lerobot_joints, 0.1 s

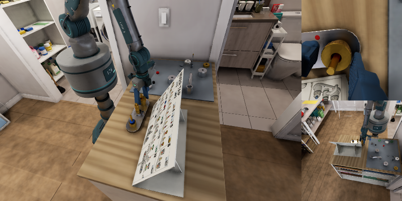R joints 23 45 116 -1 19 2, 472 -191 51, 1 -1 -100, 42 91 0, 53. Torso joints 305. Base. Camera 694 -761 615, -23 68 -70, 97 25 -8
{"j1.pos": 23.3, "j2.pos": 44.8, "j3.pos": 115.8, "j4.pos": -0.7, "j5.pos": 18.7, "j6.pos": 2.3, "grip.pos": 58, "t1.pos": 305.0, "forward.pos": 0.0, "left.pos": 0.0, "turn_left.pos": 0.0}

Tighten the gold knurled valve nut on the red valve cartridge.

{"j1.pos": 23.4, "j2.pos": 44.6, "j3.pos": 116.6, "j4.pos": -0.4, "j5.pos": 18.1, "j6.pos": -6.6, "grip.pos": 58, "t1.pos": 305.0, "forward.pos": 0.0, "left.pos": 0.0, "turn_left.pos": 0.0}
